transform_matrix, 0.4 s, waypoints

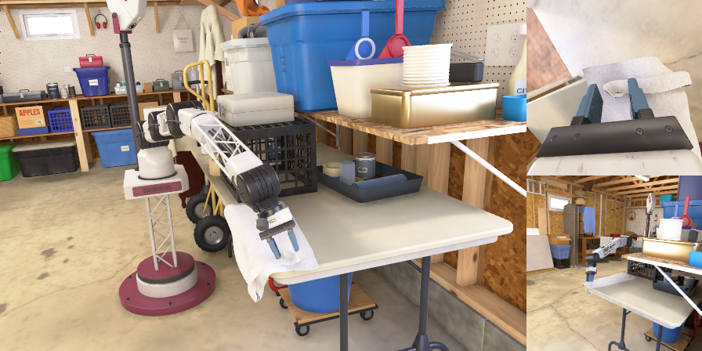R 308 -1323 784, 25 -36 -90, -90 25 -35, 42. Camera -3 -2274 1270, 25 93 -27, 96 -28 -6
matrix: -0.348 -0.903 0.252 0.308 -0.900 0.246 -0.359 -1.323 0.262 -0.352 -0.899 0.784; gripper: 0.042

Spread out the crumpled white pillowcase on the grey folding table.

matrix: -0.348 -0.903 0.252 0.308 -0.900 0.247 -0.359 -1.323 0.262 -0.352 -0.899 0.783; gripper: 0.027
